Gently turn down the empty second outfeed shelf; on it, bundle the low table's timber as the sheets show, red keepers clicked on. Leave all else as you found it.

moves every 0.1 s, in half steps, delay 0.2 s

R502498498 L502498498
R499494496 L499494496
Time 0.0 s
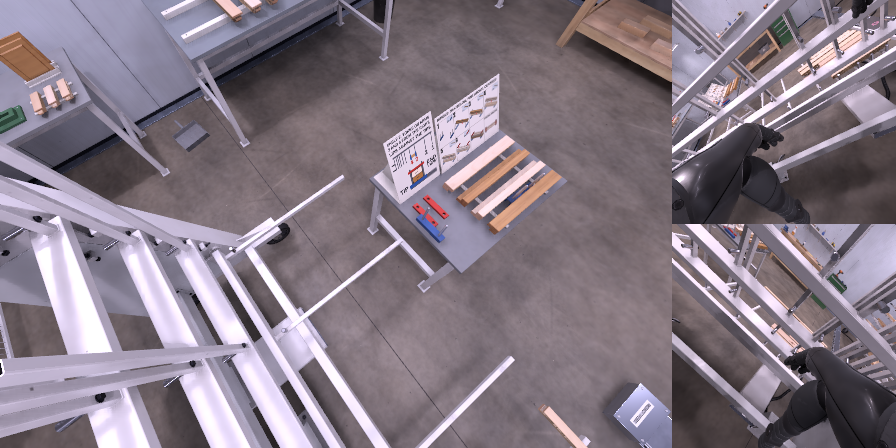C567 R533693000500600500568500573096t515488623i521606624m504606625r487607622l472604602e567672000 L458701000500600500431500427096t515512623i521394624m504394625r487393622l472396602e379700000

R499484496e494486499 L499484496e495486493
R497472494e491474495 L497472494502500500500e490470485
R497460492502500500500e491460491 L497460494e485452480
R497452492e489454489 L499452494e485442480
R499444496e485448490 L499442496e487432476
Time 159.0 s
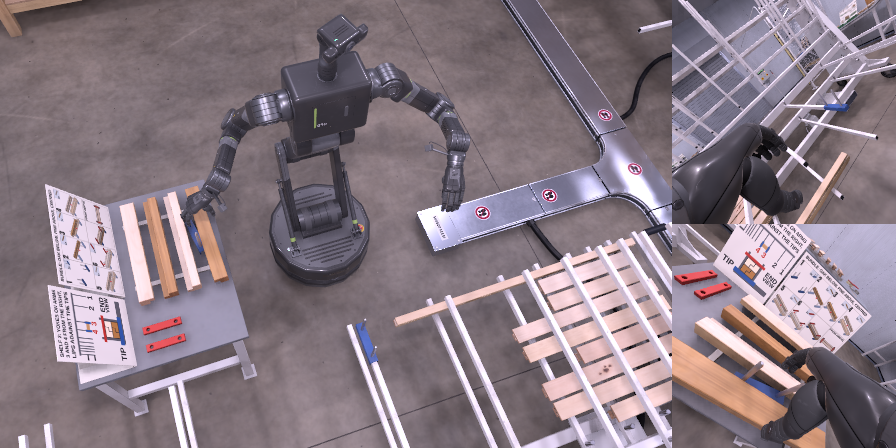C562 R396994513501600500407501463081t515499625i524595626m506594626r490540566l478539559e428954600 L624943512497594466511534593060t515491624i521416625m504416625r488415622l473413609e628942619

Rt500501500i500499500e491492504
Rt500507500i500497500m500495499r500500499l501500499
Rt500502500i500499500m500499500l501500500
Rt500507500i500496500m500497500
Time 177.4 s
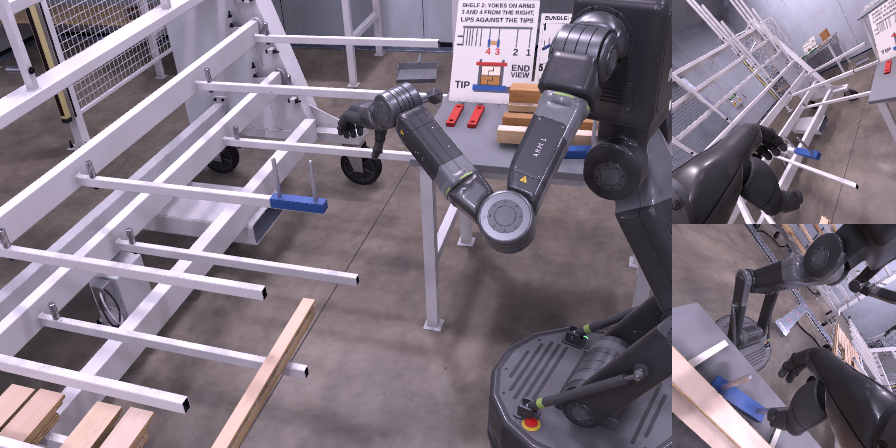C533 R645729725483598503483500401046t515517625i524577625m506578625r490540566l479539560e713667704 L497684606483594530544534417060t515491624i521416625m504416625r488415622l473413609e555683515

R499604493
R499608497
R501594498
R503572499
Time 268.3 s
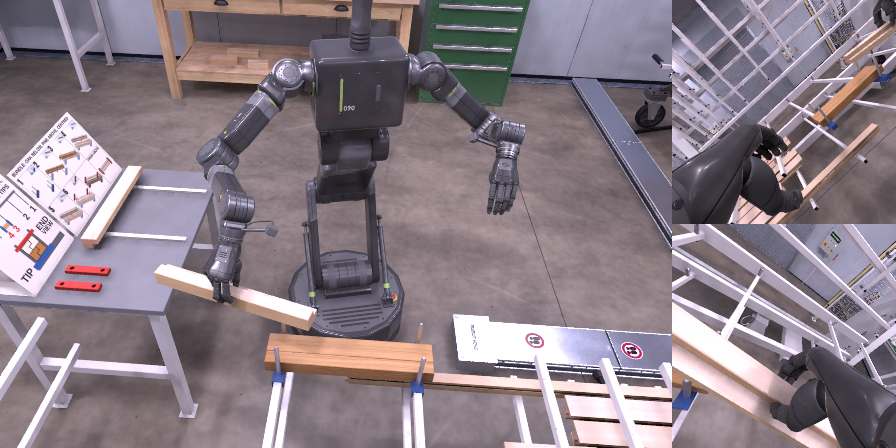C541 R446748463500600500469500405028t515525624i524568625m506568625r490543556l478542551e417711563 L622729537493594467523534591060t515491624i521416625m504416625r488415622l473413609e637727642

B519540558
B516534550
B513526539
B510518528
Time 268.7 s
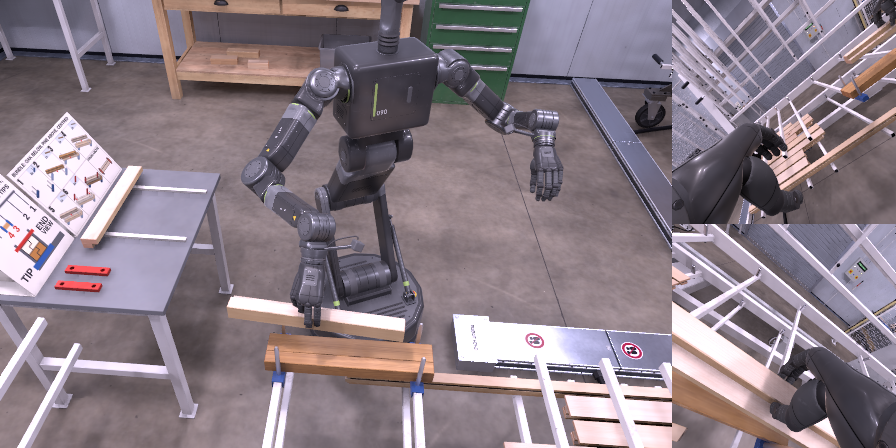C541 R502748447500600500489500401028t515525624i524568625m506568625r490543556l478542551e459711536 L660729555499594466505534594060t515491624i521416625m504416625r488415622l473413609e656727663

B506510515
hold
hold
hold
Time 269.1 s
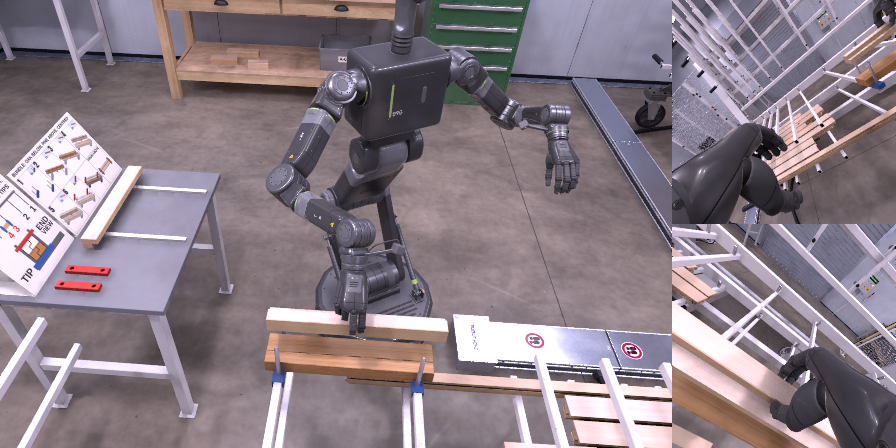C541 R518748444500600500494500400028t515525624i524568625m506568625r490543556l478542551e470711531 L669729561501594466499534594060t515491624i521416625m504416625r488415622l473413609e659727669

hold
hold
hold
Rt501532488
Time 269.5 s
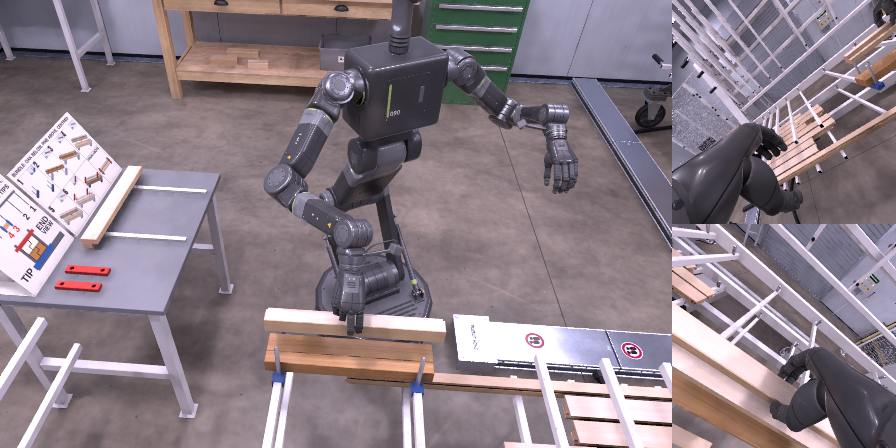C541 R517748444501600500494500400028t515525624i524568625m506568625r490543556l478542551e470711531 L668728561502594466500534594060t515491624i521416625m504416625r488415622l473413609e659727669

hold
hold
R490526502
R484558500501500501500
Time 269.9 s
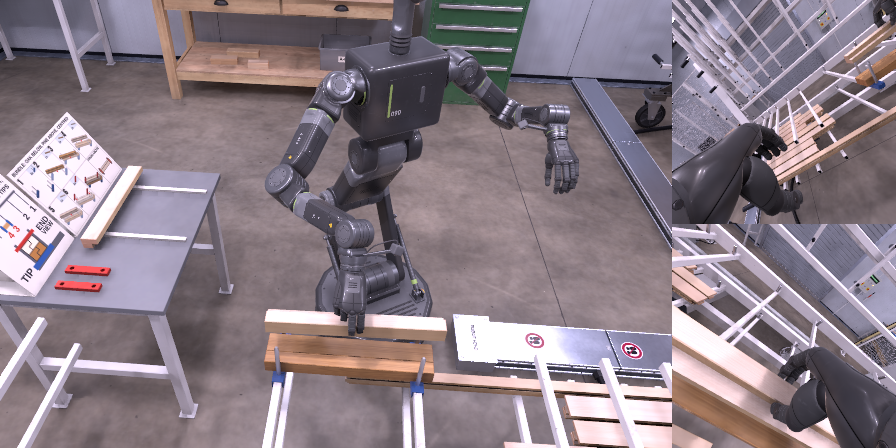C541 R517748444501600500494500400028t514525624i524568625m506569626r490543556l478542551e470711531 L669728561501594466500534594060t515491624i521416625m504416625r488415622l473413609e659727668

R486588501
R494588500
R499566504t504532488m500483493
R500528503
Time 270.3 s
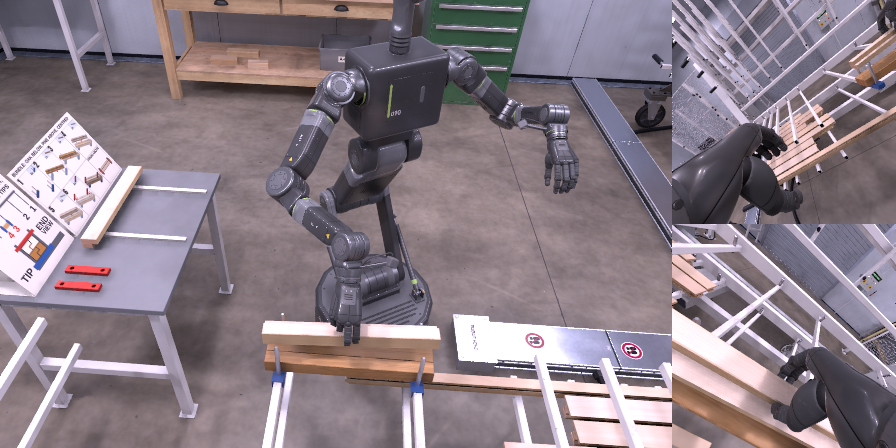C541 R515763444500600501494501400028t513525624i524568625m506569626r490543556l478542551e471716533 L669728561502594466500534594060t515491624i521416625m504416625r488415622l473413609e659727668

R499500501
hold
hold
R504508496501506499500
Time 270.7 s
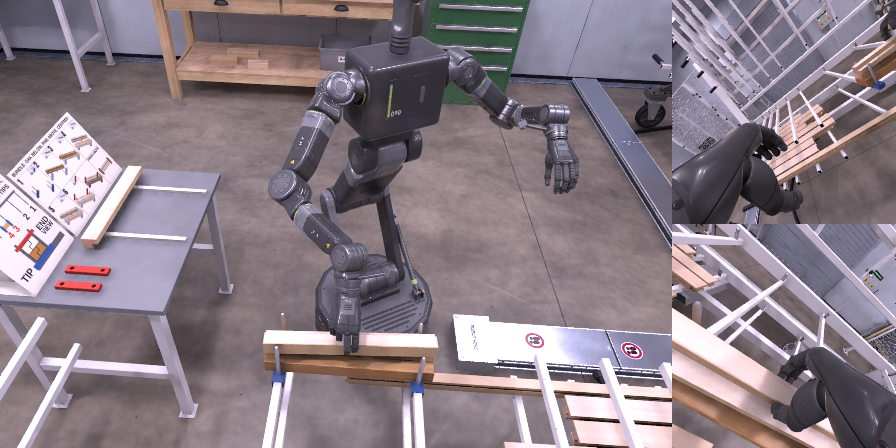C541 R515767444500600501494501400028t514525624i524568625m507569626r490543556l478542551e472717534 L669728561501594466500534594060t515491624i521416625m504416625r488415622l473413609e659727668

R508524488501510499500
R506534484501508499500
R500528482t505532488
R497516482
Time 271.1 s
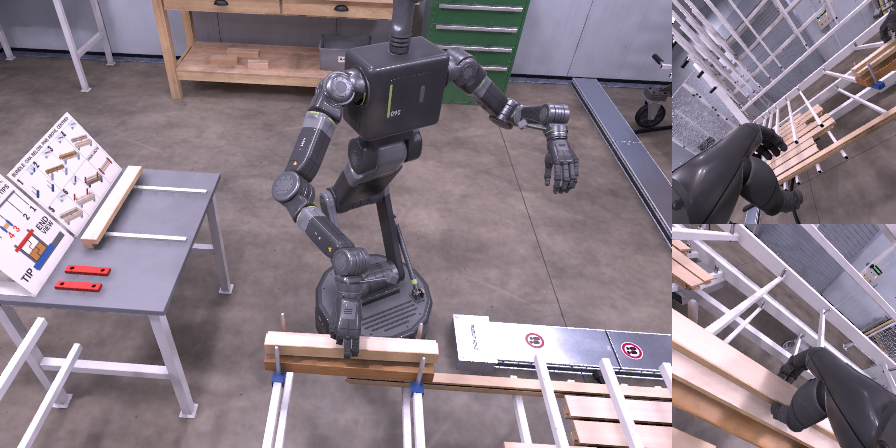C541 R516771443501600502490502400028t514525624i524568625m507569626r490543556l478542551e474718533 L669728561502594466500534594060t515491624i521416625m504416625r488415622l473413609e659727668

R498506485
R499500492
R498500493
hold
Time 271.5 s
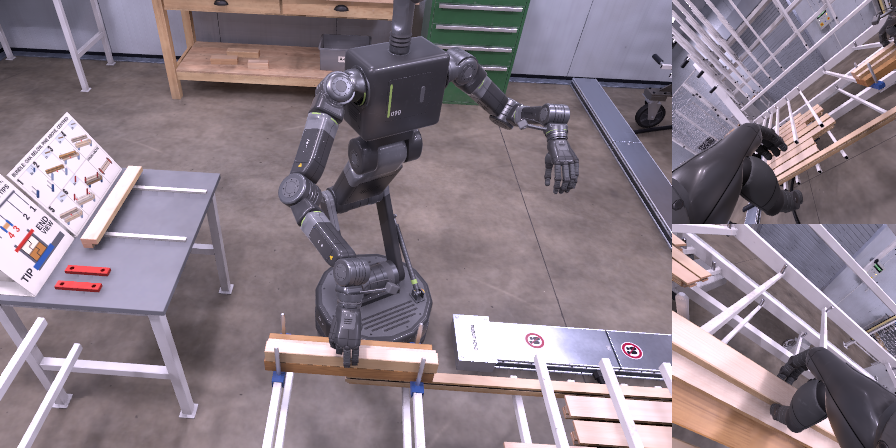C541 R516775439501600502490502401028t514524625i524566625m507567625r490543556l478542551e479719532 L669728561501594466500534594060t515491624i521416625m504416625r488415622l473413609e659727668

Ri498487496m499486495
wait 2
R498504496t503519495i499494498m500493497
Rt500501500i501500500m501500500
Rt500499500i500501500m500501500
Ri500502500m500502500
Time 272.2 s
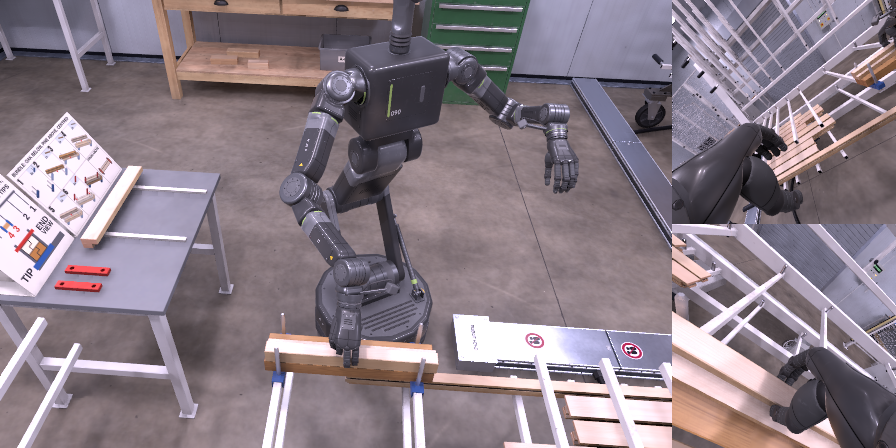C541 R516775439501600502490502401029t514522625i524565625m506566625r490543556l478542551e480719532 L669728562501594466500534594060t515491624i521416625m504416625r488415622l473413609e659727668

R499502499t500500499i500503500m500503500
Rt501500499i500504500m500504500
Rt501496499i500509500m500508500r500498503l500499503
Rt502497500m500508500r500497504
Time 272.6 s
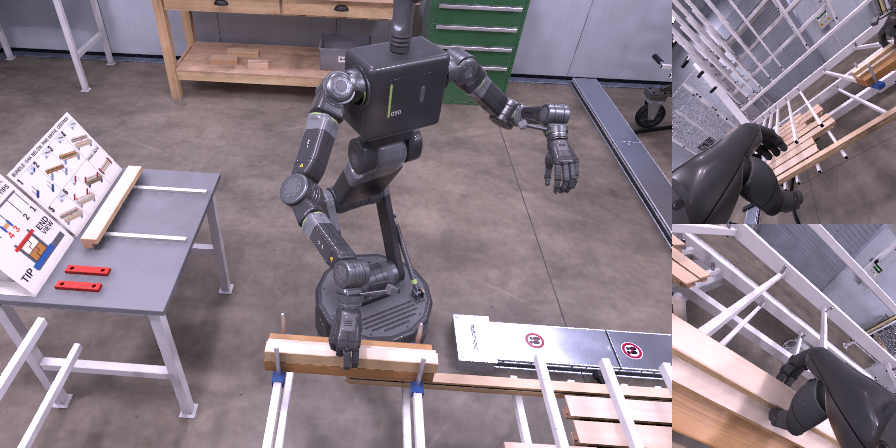C541 R516775438501600502490502401037t514517624i524569625m507569625r490543556l478542551e480719531 L669728561501594466500534594060t515491624i521416625m504416625r488415622l473413609e659727668

Rr500498507l501498506
Rt501501500i500502500l501499503
R499486501t500502500r500500504
R499462501l500500502
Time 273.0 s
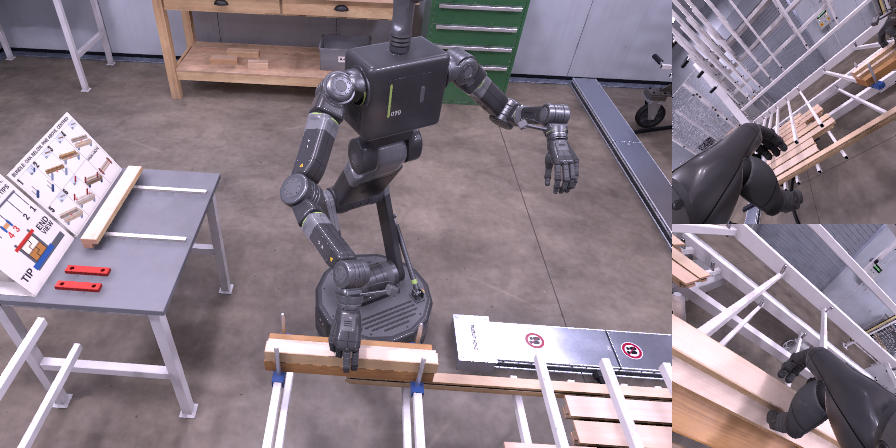C541 R515775438501600502490502401048t515514624i524576625m507577625r490540562l478540555e480719531 L669728561501594466500534594060t515491624i521416625m504416625r488415622l473413609e659727668

R497430500r500500502
R495404503r500500502
R492406503500488500500t500494500i500507500m500506500l500500502e465466491
R486432504500468500500t500489500i500512500m500512500
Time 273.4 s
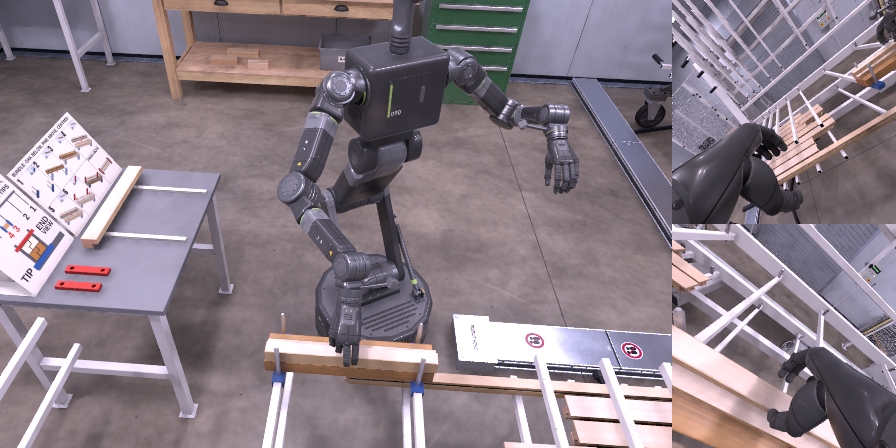C541 R515767438501600501490502401046t515516624i524576625m507577625r490540565l478540558e478717531 L669728561501594466500534594060t515491624i521416625m504416625r488415622l473413609e659727668

R481466507500452500500t500489500i500511500
R478482513500446500500
R476488518500444500500
R476492524500444500500
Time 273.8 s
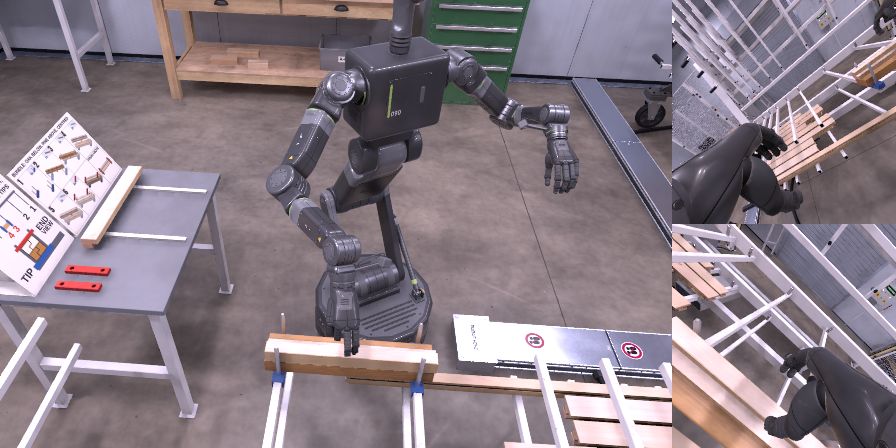C541 R512755440500600501516501401069t515505624i524589625m507589625r490540566l478540559e469711531 L669728561501594466500534594060t515491624i521416625m504416625r488415622l473413609e659727668

R475492531499444499500
R472492537499444499500
R470492543500444500500
R469494547500444500500
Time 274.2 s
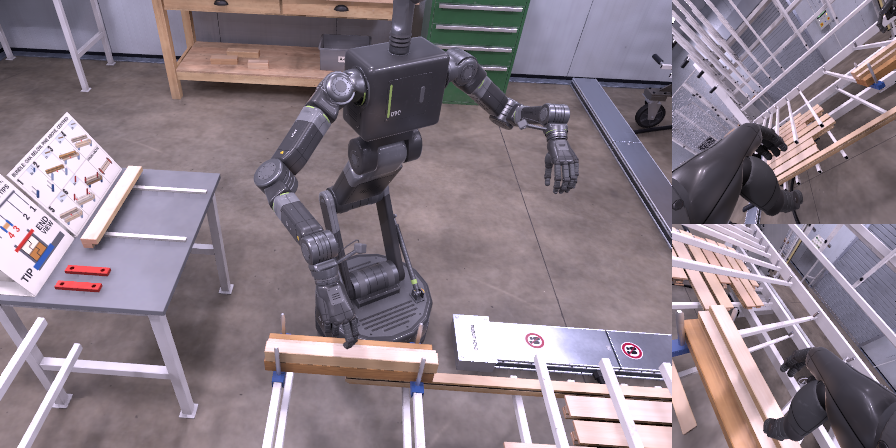C541 R508754444500600501548501412070t515504624i524589625m507589625r490540566l478540559e462709534 L669728561501594466500534594060t515491624i521416625m504416625r488415622l473413609e659727668

R468494552501444499500
R465496554501446499500
R460496558500444500500
R454496564500444500500
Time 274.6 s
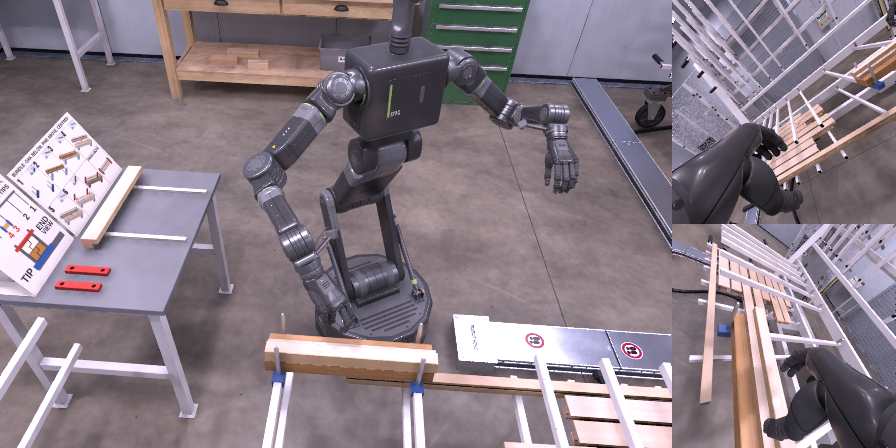C541 R502753453500600500577501436070t515504624i524589625m507589625r490540566l478540559e455707538 L669728561501594466500534594060t515491624i521416625m504416625r488415622l473413609e659727668

R449496567500444500500
R443498570501444499500
R446500564501450499500
R452500554501460501500
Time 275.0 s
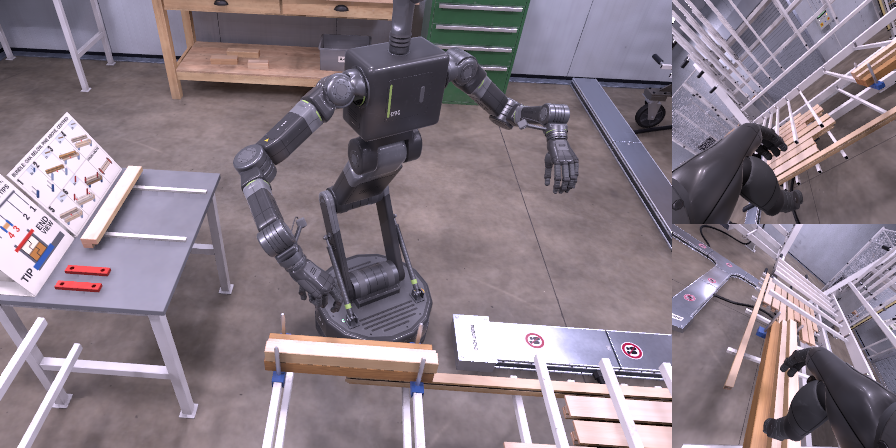C541 R493753465500600499595500468070t515504624i524589625m507589625r490540566l478540559e447704543 L668728561501594466500534594060t515491624i521416625m504416625r488415622l473413609e659727668

R467500537501472501500
R484500521
R493500507503494500500
hold
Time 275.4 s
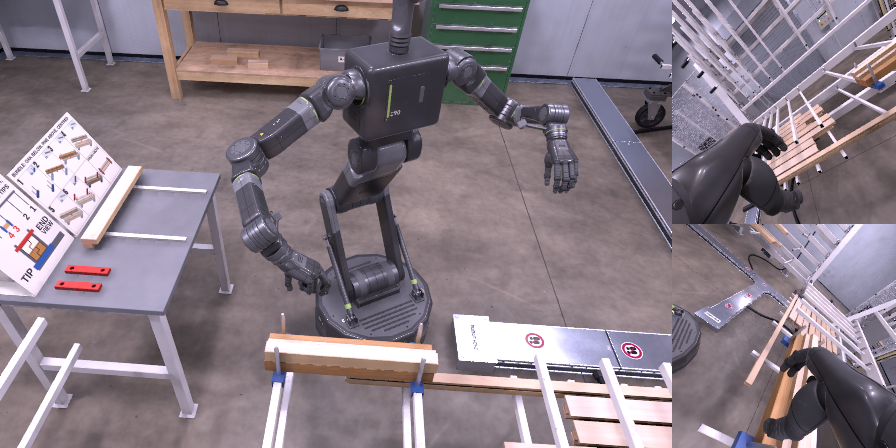C541 R485753475500600499600500493070t515504624i524589625m507589625r490540566l478540559e442701547 L668728561502594466500534594060t515491624i521416625m504416625r488415622l473413609e659727668

hold
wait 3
R503500500
hold
hold
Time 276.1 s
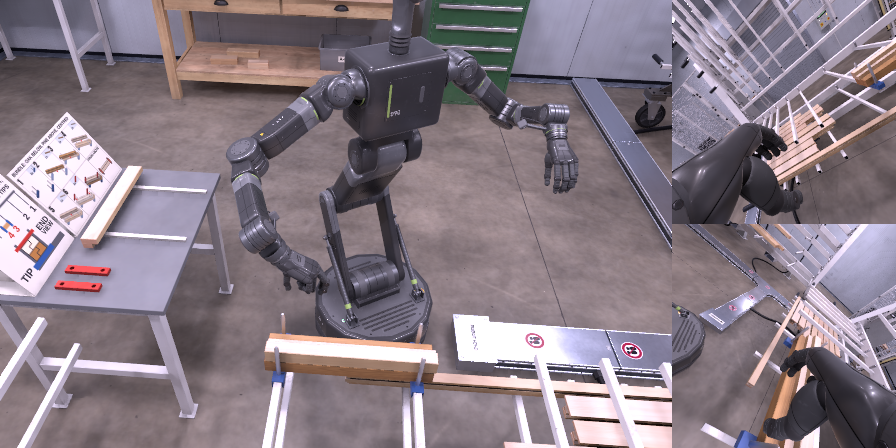C541 R484753475500600500600500494070t515504624i524589625m507589625r490540566l478540559e442701547 L668728561502594466500534594060t515491624i521416625m504416625r488415622l473413609e659727668

hold
hold
B497500500
B492499500
B485498500
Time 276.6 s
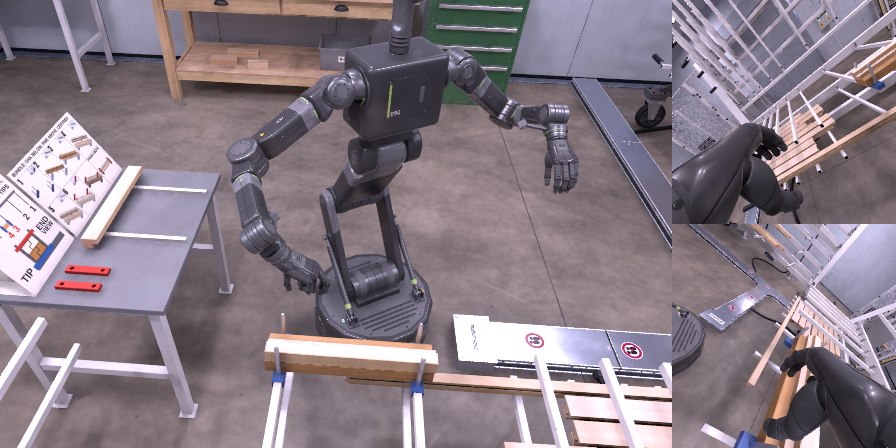C541 R485753475500600500600500494070t515504624i524589625m507589625r490540566l478540559e442701547 L668728561502594466500534594060t515491624i521416625m504416625r488415622l473413609e659727668

B479497500
B472496500
B466495499
B461494499
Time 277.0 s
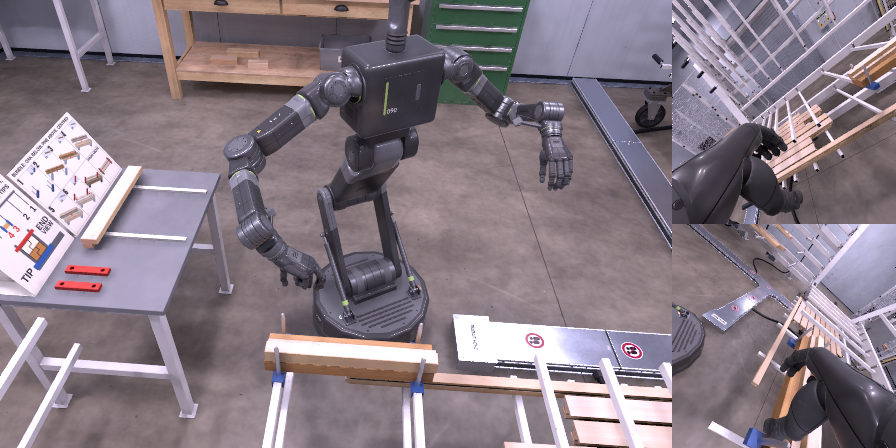C541 R480753482500600501600500494070t515504624i524589625m507589625r490540566l478540559e437701554 L664728568501594466500534594060t515491624i521416625m504416625r488415622l473413609e654727676

B457494500
B452493500
B447493499
B444492499
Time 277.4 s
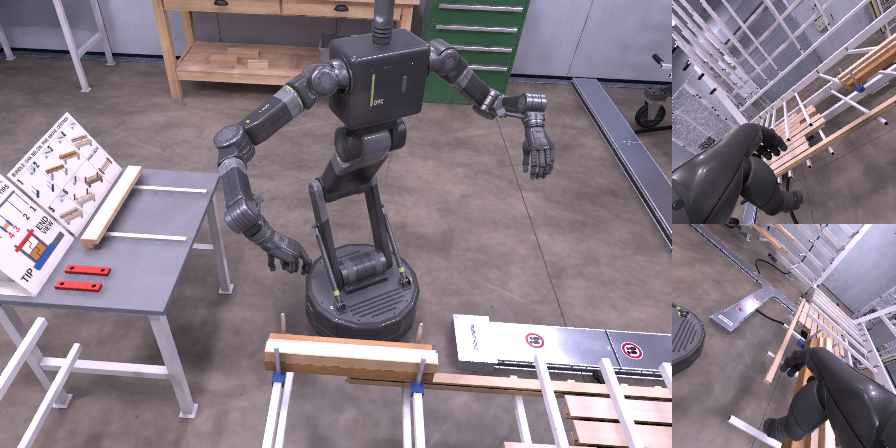C541 R471753495500600501600500494070t515504624i524589625m507589625r490540566l478540559e430701565 L655728581501594466500534594060t515491624i521416625m504416625r488415622l473413609e647727686

B440492500
B436491500
B433491499
B433491499
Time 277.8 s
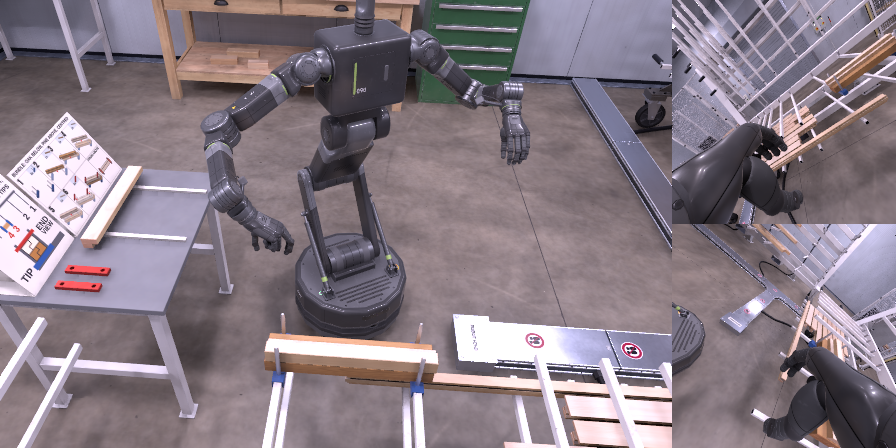C541 R457753515500600501600500494070t515504624i524589625m507589625r490540566l478540559e417701584 L641728601501594466500534594060t515491624i521416625m504416625r488415622l473413609e634727705

B431491499
B431490499
B431490499
R500498500 B432490500
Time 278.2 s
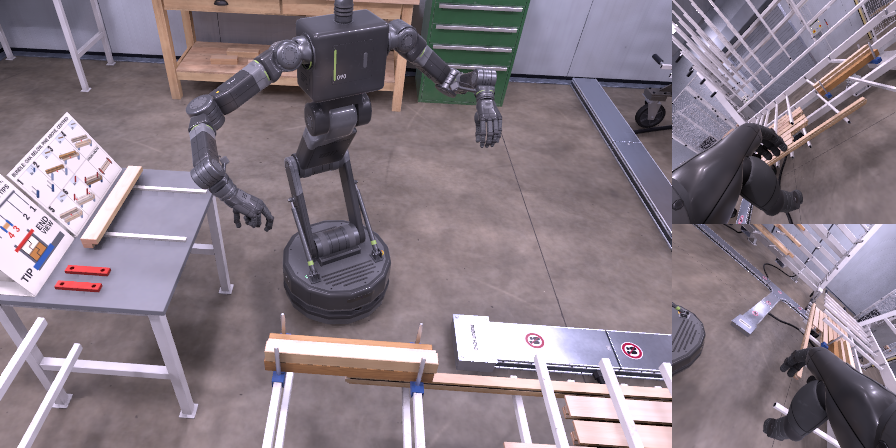C541 R440753540500600500600500493070t515504624i524589625m507589625r490540566l478540559e401701608 L625728625501594466500534594060t515491624i521416625m504416625r488415622l473413609e618727729

B432491500
B433491499
B436491499
B439491499
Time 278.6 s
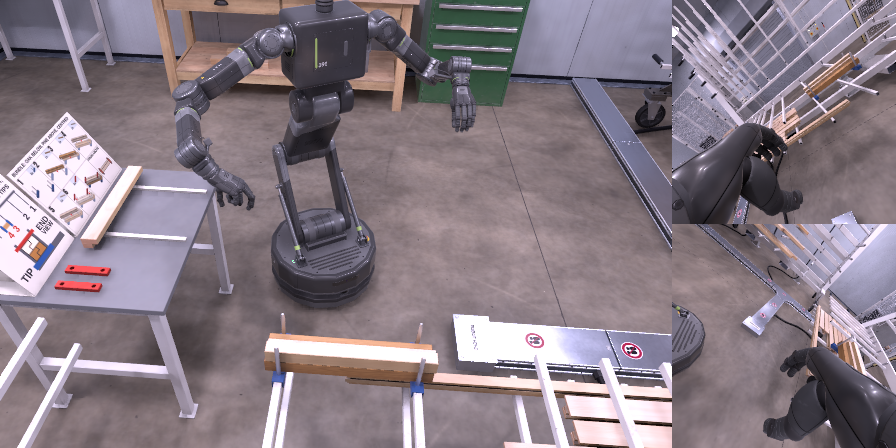C541 R422753567500600500600500493070t515504624i524589625m507589625r490540566l478540559e380701639 L606728652501594466500534594060t515491624i521416625m504416625r488415622l473413609e598727759

B442492500
B445493499
B449493499
B454493499
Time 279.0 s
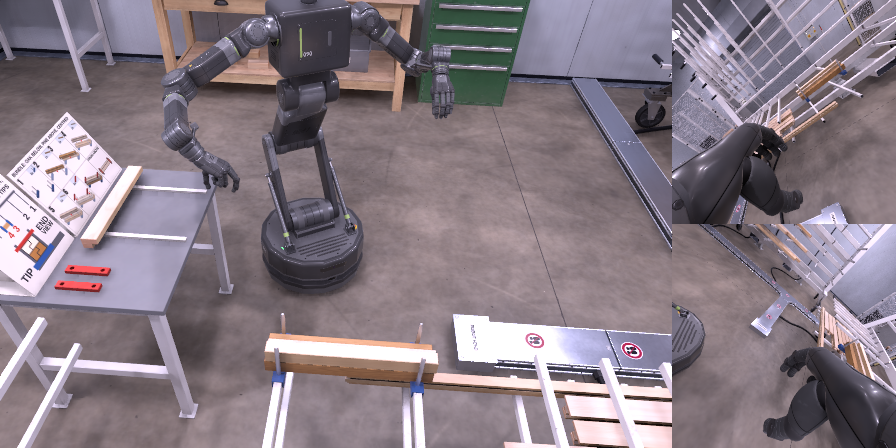C541 R407753588500600500600500493070t515504624i524589625m507589625r490540566l478540559e366701659 L592728672501594466501534594060t515491624i521416625m504416625r488415622l473413609e584727779

B459494500
B465495500
B471496500
B477497500
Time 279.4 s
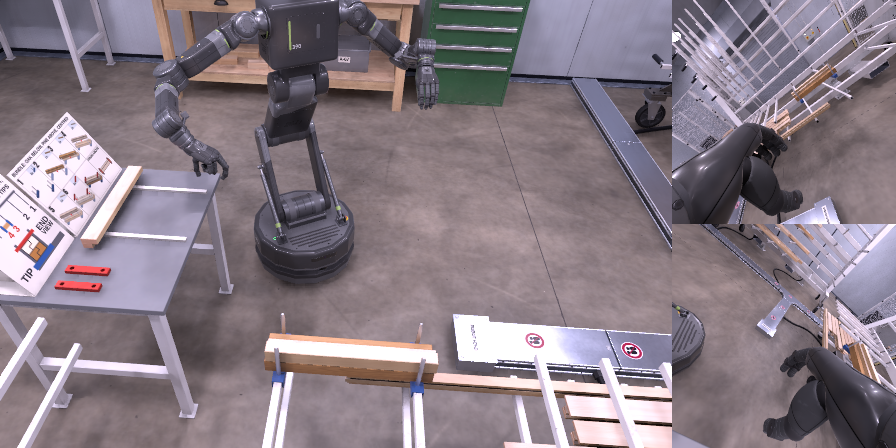C541 R397753603500600500600500493070t515504624i524589625m507589625r490540566l478540559e356701674 L582728687501594466501534594060t515491624i521416625m504416625r488415622l473413609e574727794

B482498500
B489499500
B495499500
B496496500
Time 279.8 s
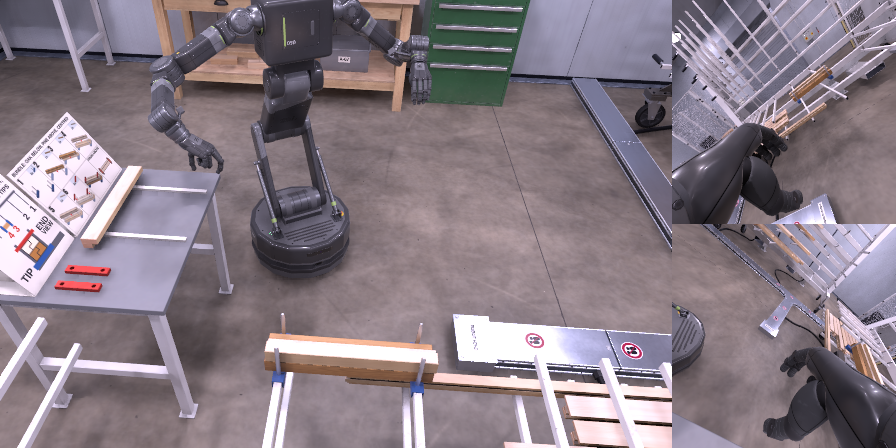C541 R393753609500600500600500493070t515504624i524589625m507589625r490540566l478540559e352701681 L578728693501594466501534594060t515491624i521416625m504416625r488415622l473413609e570727800

B493489500
B487480500
B481472500
R489500503499500499500 B474464500
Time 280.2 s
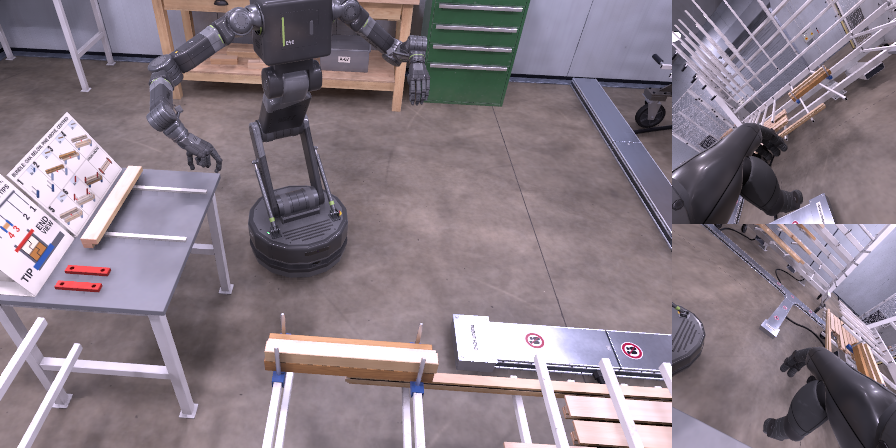C541 R391753609500600500600500493070t515504624i524589625m507589625r490540566l478540559e349701682 L576729693501594466500534594060t515491624i521416625m504416625r488415622l473413609e568727801

B470458500
B466452500
B464448500
B461444501
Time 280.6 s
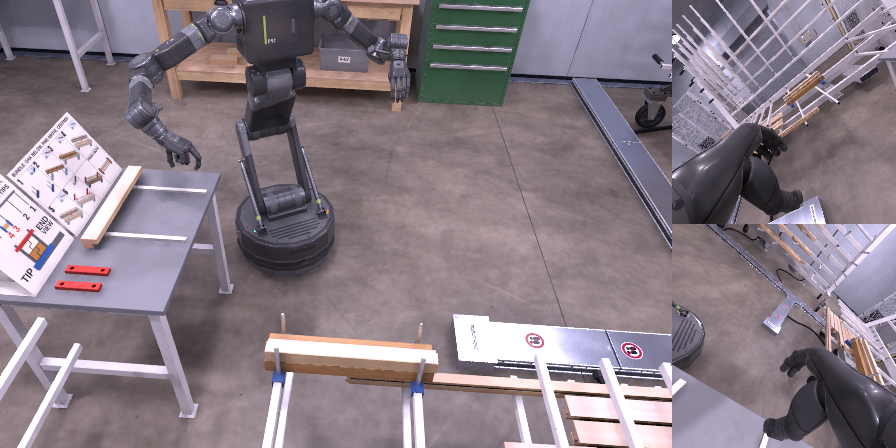C541 R371753613500600500600500493070t515504624i524589625m507589625r490540566l478540559e332701685 L555728697501594466501534594060t515491624i521416625m504416625r488415622l473413609e550727804

B461443501
B460443500
B460442500
B461445500
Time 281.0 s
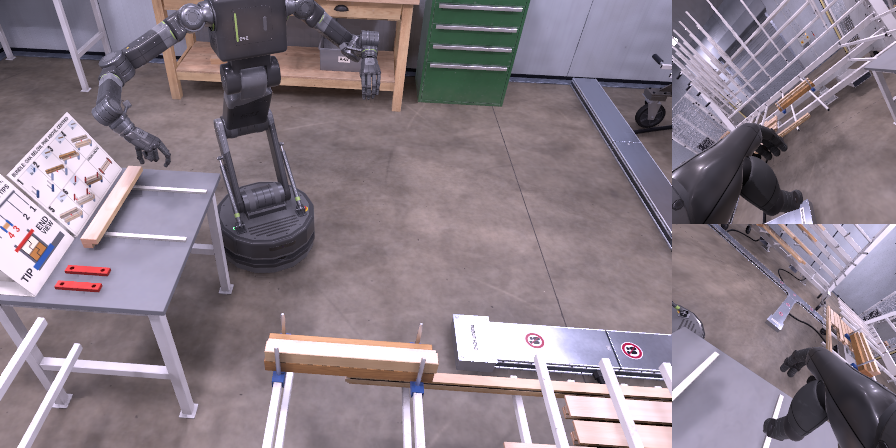C541 R343753617500600500600500493070t515504624i524589625m507589625r490540566l478540559e305701689 L528728701501594466501534594060t515491624i521416625m504416625r488415622l473413609e523727808

B464449500
B467453500
B472460501
B476465501
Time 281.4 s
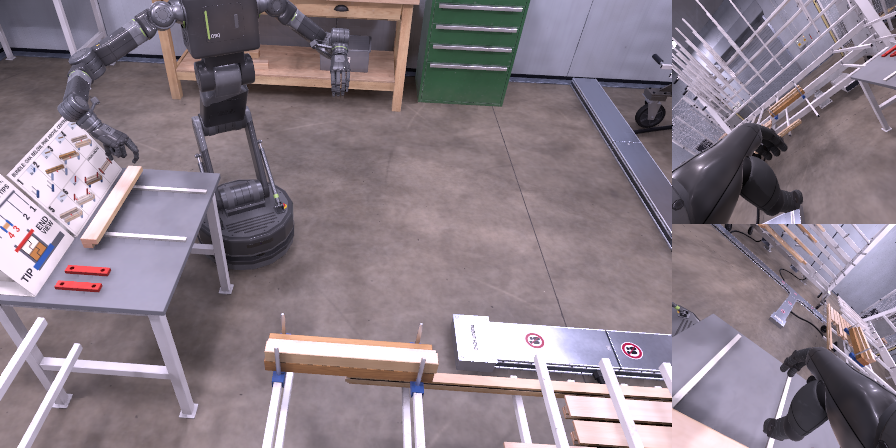C541 R312753622501600500600499493070t515504624i524589625m507589625r490540566l478540559e271701694 L497728706502594466501534594060t515491624i521416625m504416625r488415622l473413609e490727813

B482473500
B488482500
B493491500
hold
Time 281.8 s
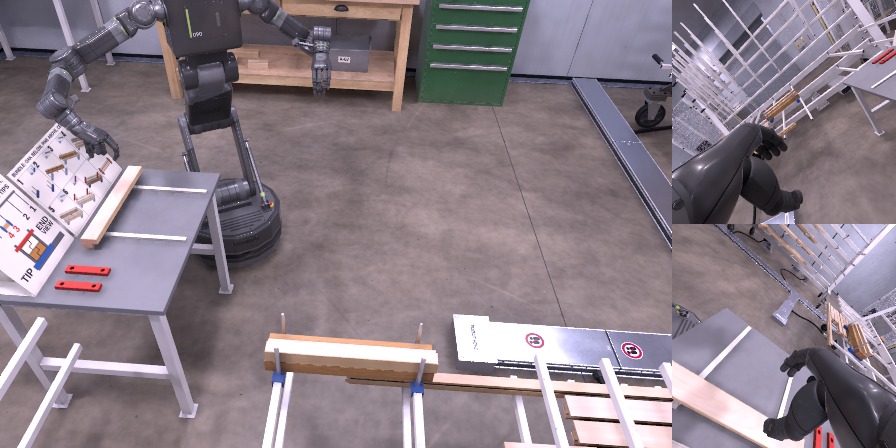C541 R298753624501600500600499493070t515504624i524589625m507589625r490540566l478540559e257701696 L483728709502594466501534594060t515491624i521416625m504416625r488415622l473413609e475727816

hold
hold
hold
hold
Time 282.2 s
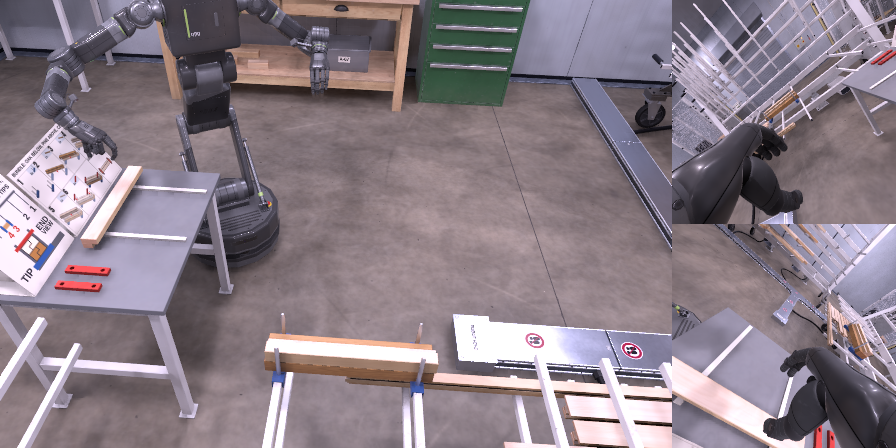C541 R299753624500600500600500493070t515504624i524589625m507589625r490540566l478540559e256701696 L483729709501594466500534594060t515491624i521416625m504416625r488415622l473413609e474727816

hold
hold
hold
R503504500
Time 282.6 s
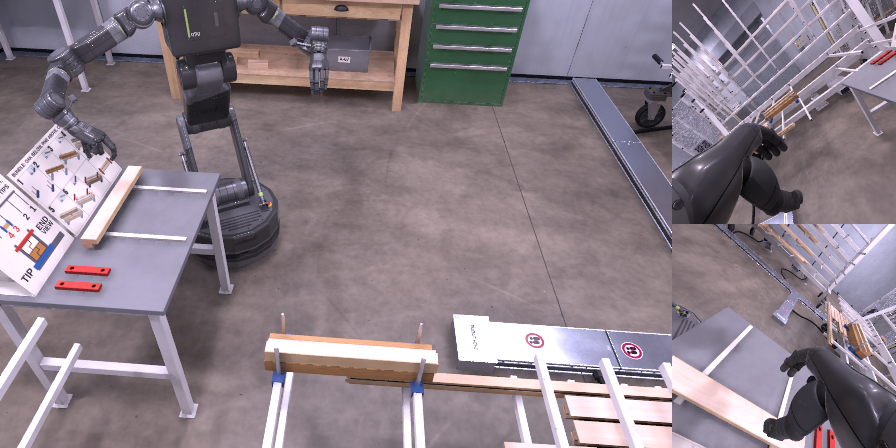C541 R298753624500600500600500493070t515504624i524589625m507589625r490540566l478540559e256701696 L482728709501594466500534594060t515491624i521416625m504416625r488415622l473413609e474727816

R500538497
R497576495
R496600496
R496604499
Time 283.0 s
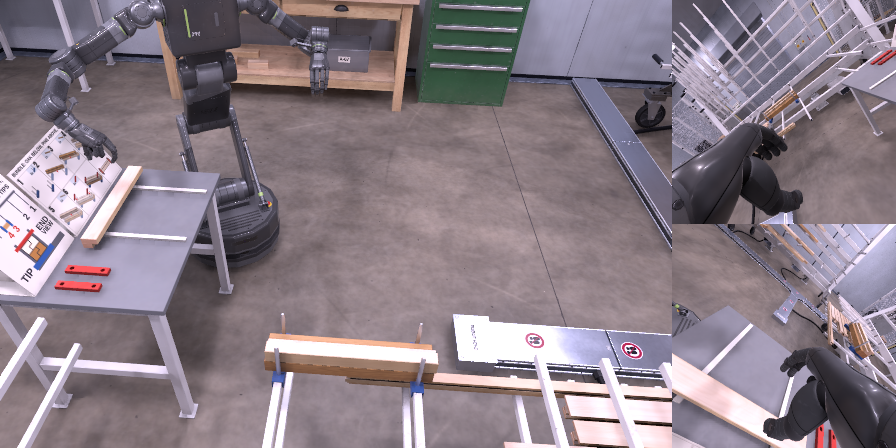C541 R298758624500600500600500493070t515504624i524589625m507589625r490540566l478540559e257702696 L483728709501594466500534594060t515491624i521416625m504416625r488415622l473413609e474727816

R497604497
R497598497
R500564497
R499530499
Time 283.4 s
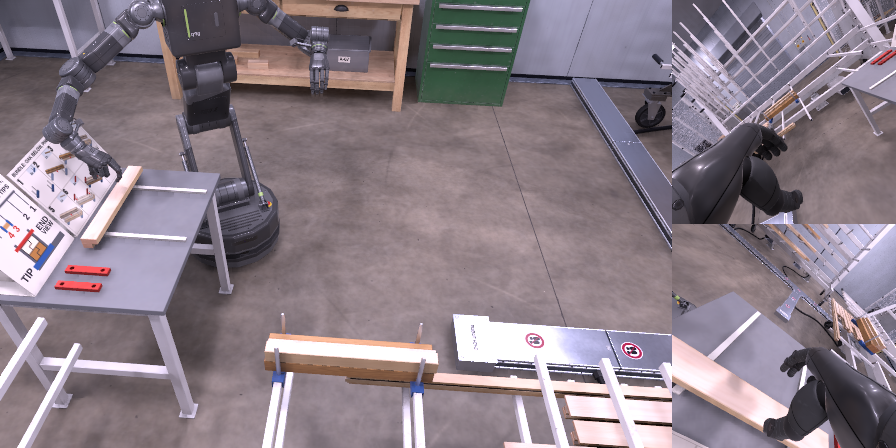C541 R297781623501600500600499493070t515504624i524589625m507589625r490540566l478540559e266714694 L483728709501594466500534594060t515491624i521416625m504416625r488415622l473413609e474727816

hold
R500500500
hold
hold
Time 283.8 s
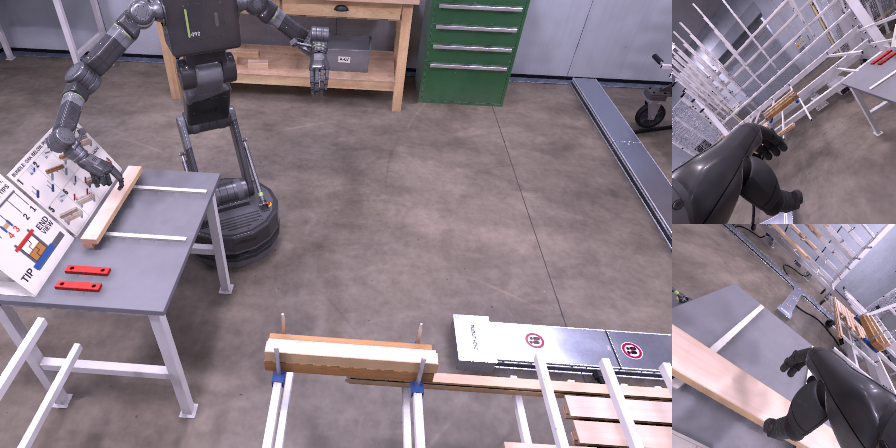C541 R297785623500600500600500493070t515504624i524589625m507589625r490540566l478540559e268715694 L483728709501594466500534594060t515491624i521416625m504416625r488415622l473413609e474727816

hold
R499528501501500501500
R499558501
R500570503501498501500
R499556501
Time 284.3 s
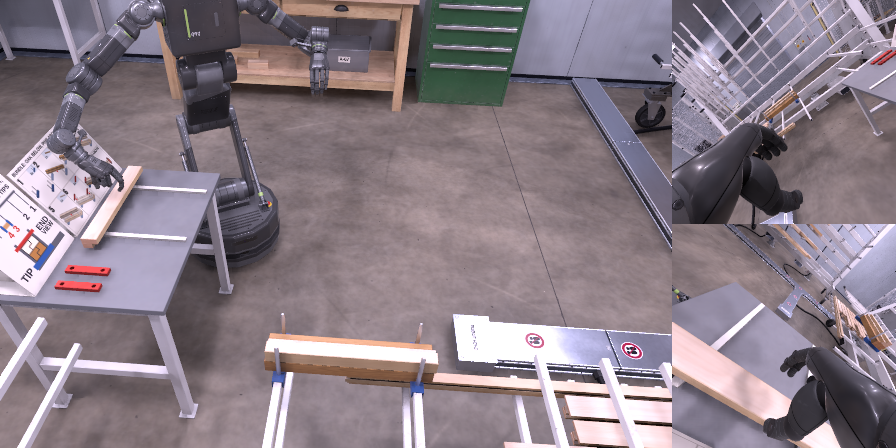C541 R296788623500600501600500493070t515504624i524589625m507589625r490540566l478540559e269716693 L483728709501594466500534594060t515491624i521416625m504416625r488415622l473413609e474727816

R499546501
R499538501
R500526500
Rt500504500i500495500m500497500
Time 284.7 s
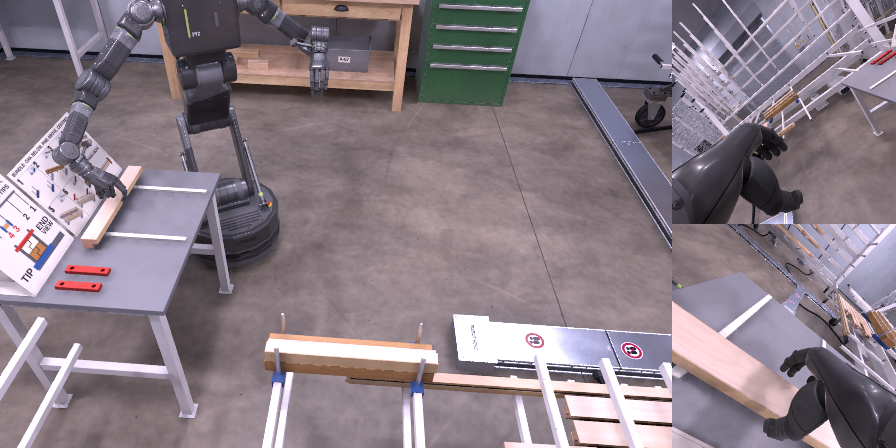C541 R296800623500600501600500494070t515504624i524589625m507589625r490540566l478540559e277720690 L483728709501594466500534594060t515491624i521416625m504416625r488415622l473413609e474727816

R500502500t500507500i500493500m500495500
Rm500495500
Rt500505500i500494500m500495500
Rt500505500i500494500m500495500
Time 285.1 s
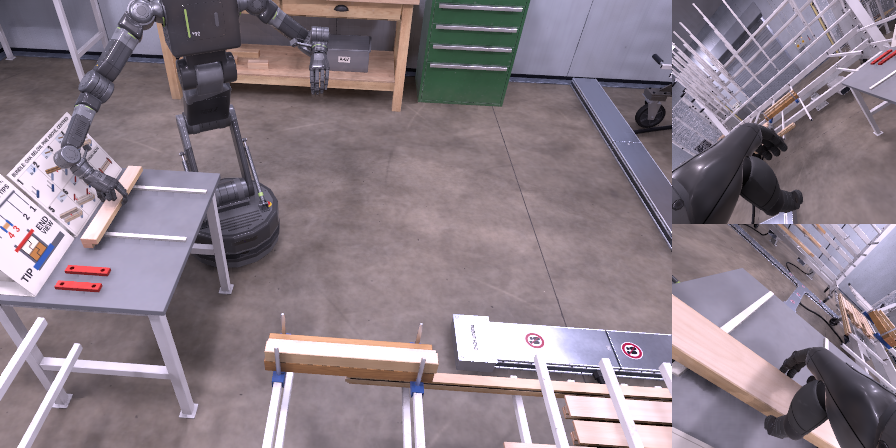C541 R296802623499600501600501494061t515509624i524584625m507585625r490540566l478540559e281721688 L483728709501594466500534594060t515491624i521416625m504416625r488415622l473413609e474727816

Ri500500501m500495500
Rt500499500m500495500
Rt500506500i499496500m500498500
Rt501519497i499489498m499492498r500500497l501500498
Rt502531493i499484497m499486496
Rt502533492i499483497m499485496r500500497l501501497
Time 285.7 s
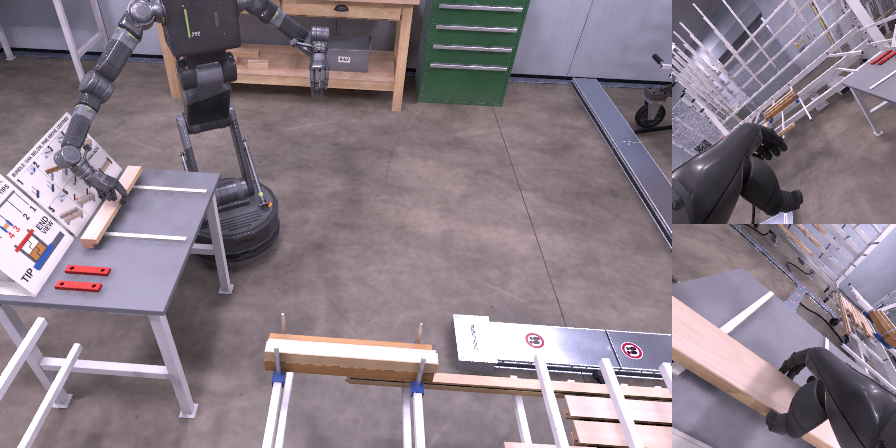C541 R296802623499600501600501494054t515512624i524581626m507580625r490540566l478540559e281721688 L483728709501594466500534594060t515491624i521416625m504416625r488415622l473413609e474727816

R500498500t503533492i498481497m500483496r500500497
Rl501500498
Rr500500497l500500498
Ri499482497l500500498
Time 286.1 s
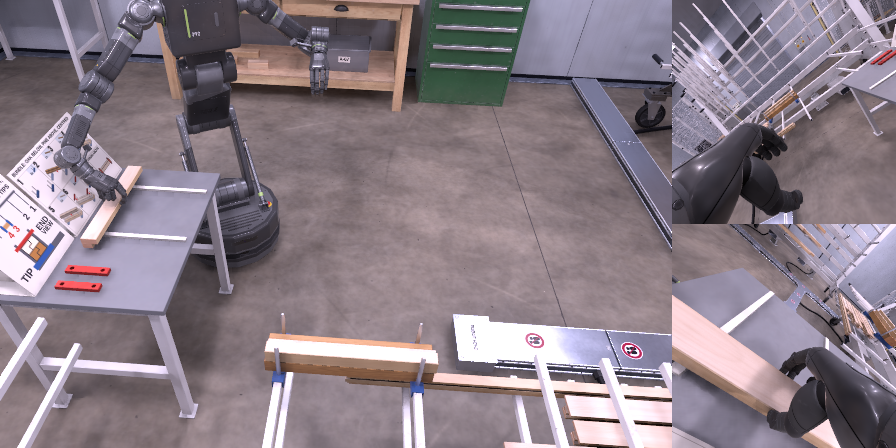C541 R296802623499600501600501494050t515515624i524580625m506580625r490540562l479540556e281721688 L483728709501594466500534594060t515491624i521416625m504416625r488415622l473413609e474727816

Rr500501497l500500498
hold
Rr500501497l500501498
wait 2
R499494501r500501499l500501499
